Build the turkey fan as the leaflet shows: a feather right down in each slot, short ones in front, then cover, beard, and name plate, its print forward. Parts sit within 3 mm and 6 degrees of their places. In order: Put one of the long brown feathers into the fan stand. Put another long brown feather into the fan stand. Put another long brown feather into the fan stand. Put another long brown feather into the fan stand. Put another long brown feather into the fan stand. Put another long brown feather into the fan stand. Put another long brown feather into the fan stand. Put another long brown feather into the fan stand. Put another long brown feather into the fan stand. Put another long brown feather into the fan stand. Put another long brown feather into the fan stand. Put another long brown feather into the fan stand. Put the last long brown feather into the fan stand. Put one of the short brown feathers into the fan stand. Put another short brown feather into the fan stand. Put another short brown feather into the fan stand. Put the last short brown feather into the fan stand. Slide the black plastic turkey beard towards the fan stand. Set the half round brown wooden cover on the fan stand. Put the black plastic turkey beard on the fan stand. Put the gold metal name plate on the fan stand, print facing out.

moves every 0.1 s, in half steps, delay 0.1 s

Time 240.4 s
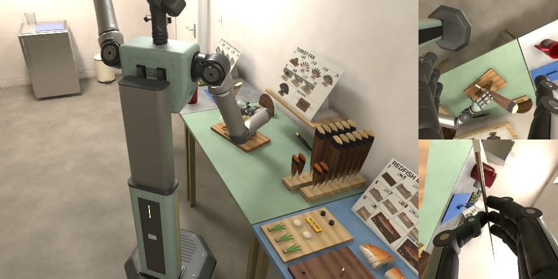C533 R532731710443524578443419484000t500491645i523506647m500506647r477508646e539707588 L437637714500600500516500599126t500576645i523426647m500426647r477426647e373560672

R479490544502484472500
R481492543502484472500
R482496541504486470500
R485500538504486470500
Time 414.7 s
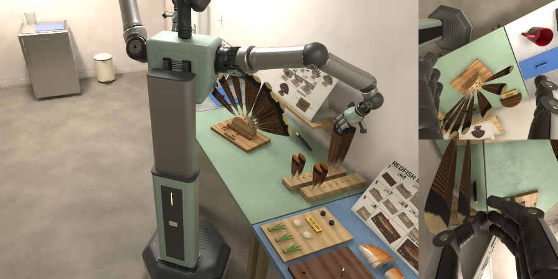C533 R659699593478584550407498462000t500490645i523508647m500507647r477507647e600602558 L459638737500600500515500599126t500576645i523426647m500426647r477426647e396560694

Rt500510495i500496498m500496498r500496498
Rt500509496
R497496497
R497492497500498503500
R499488499499498504500
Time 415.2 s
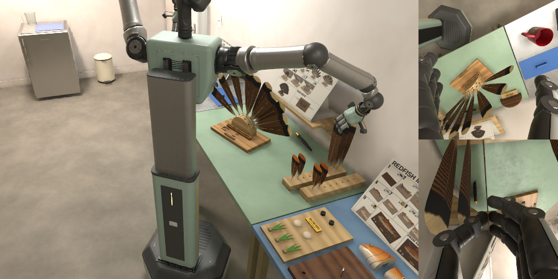C533 R659699593478584550408498462000t500492645i523508646m500507647r477507647e600602558 L459638737500600500515500599126t500576645i523426647m500426647r477426647e396560694

R497484500497496506500
R499478499497496506500
R499470499499496507500
R496466499499496507500
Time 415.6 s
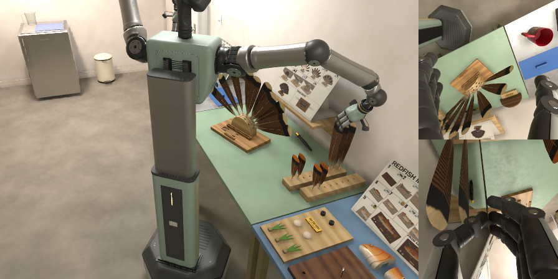C533 R659696593473584547409493460000t500492645i523508646m500507647r477507647e602600562 L459638737500600500515500599126t500576645i523426647m500426647r477426647e396560694

R486464497499498504500
R473464493
R453472485
R435484481
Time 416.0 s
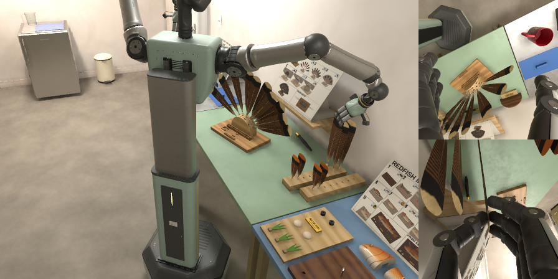C533 R654688592470583546409490459000t500492645i523508646m500507647r477507647e598594562 L459638737500600499515501599126t500576645i523426647m500426647r477426647e395560694

R421488484
R414488494
R413488515e441484449
R417486537
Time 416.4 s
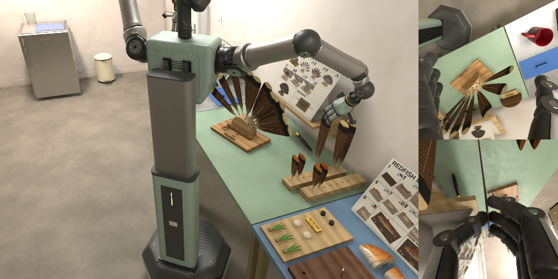C533 R637686592470583547409491459000t500492645i523508646m500507647r477507647e585588550 L459638737500600500515500599126t500576645i523426647m500426647r477426647e396560694

R420486554
R425486561
R429486565500498500500
R432484562
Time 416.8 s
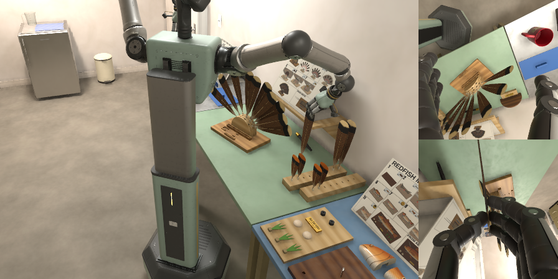C533 R621684605470584546410491458000t500492645i523508646m500507647r477507647e576588542 L459638737500600499515501599126t500576645i523426647m500426647r477426647e396560695

R432480565500496500500
R432476567500494500500e490510487
R435474570499494499500
R439472569499494499500
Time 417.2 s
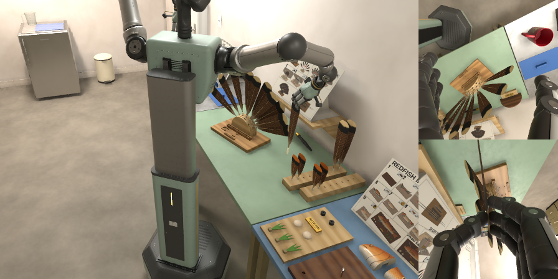C533 R607679619469584544411491455000t500492645i523508646m500507647r477507647e573589540 L459638737500600500515500599126t500576645i523426647m500426647r477426647e396560695

R440472567497492500500
R440470567497490500500
R440470567499490499500
R439470569499492499500
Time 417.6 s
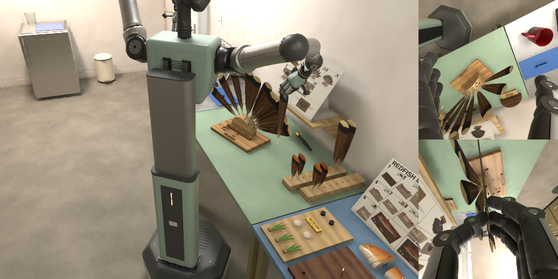C533 R596674633467585540414490450000t500492645i523508646m500507647r477507647e576590541 L459638737500600500515500599126t500576645i523426647m500426647r477426647e396560695

R439470569500492500500
R440468567500492500500
R440470567499492499500
R439470569499490499500
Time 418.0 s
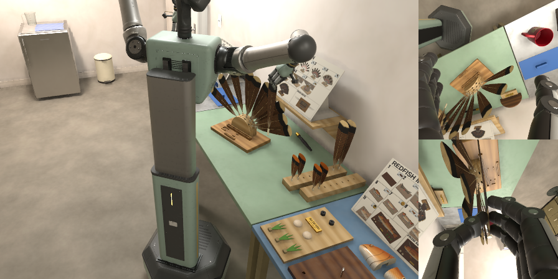C533 R583668648466586537417491446000t500492645i523508646m500507647r477507647e584592546 L459638737500600500515500599126t500576645i523426647m500426647r477426647e396560695

R440470570499490499500e572526564
R442472569499492499500
R446476562500492500500
R453478552499494501500
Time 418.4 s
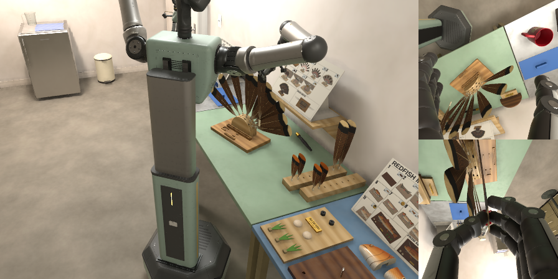C533 R571662663465588533420491440000t500492645i523508646m500507647r477507647e598596559 L459638737500600500515500599126t500576645i523426647m500426647r477426647e396560694

R458480546499494499500e552526581
R462482542e534504572
R467486537500496500500
R468486536500496500500
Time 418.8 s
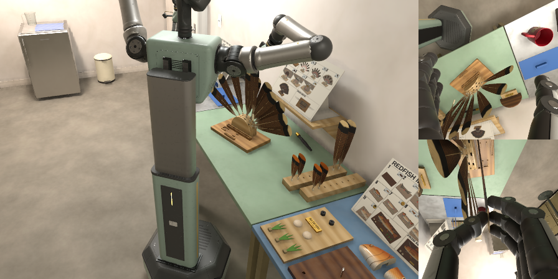C533 R563658673464588531423490437000t500492645i523508646m500507647r477507647e609600576 L459638737500600500515500599126t500576645i523426647m500426647r477426647e395560694

R468486539499496499500
R464490551499496499500t500507497i500495498m500495498
R457496564499496499500
R456504577497496497500
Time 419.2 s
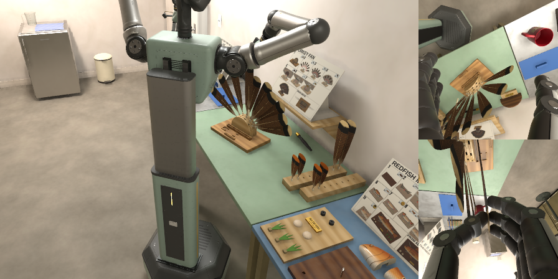C533 R555657685464589528425490435000t500492645i523507646m500507646r477507647e605582592 L459638737500600500515500599126t500576645i523426647m500426647r477426647e396560694

R456514583496498496500
R459518580496500496500
R466518573497500497500
R477520558497500497500e477490584
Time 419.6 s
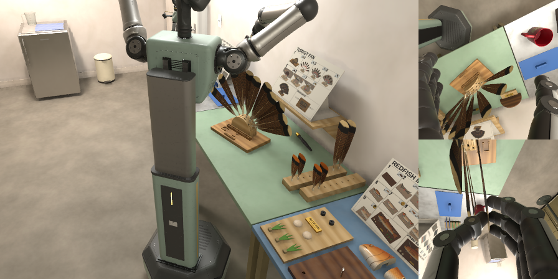C533 R546661703467591523425489435000t500492645i523507646m500507646r477507647e597570616 L459638737500600499515500599126t500576645i523426647m500426647r477426647e395560694

R485522547e491510572
R496524533501500499500e505522552
R509524520501500499500
R513522510
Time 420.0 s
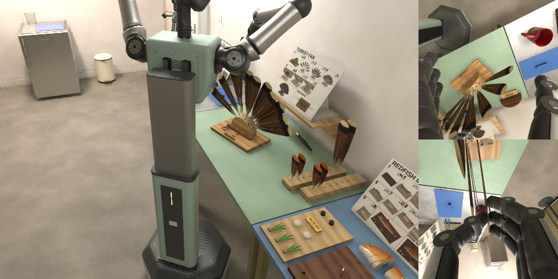C533 R545665711468592522425489435000t500492645i523507646m500507646r477507647e597572626 L458638737500600500515500599126t500576645i523426647m500426647r477426647e395560694

R509516506
R503508503
hold
hold
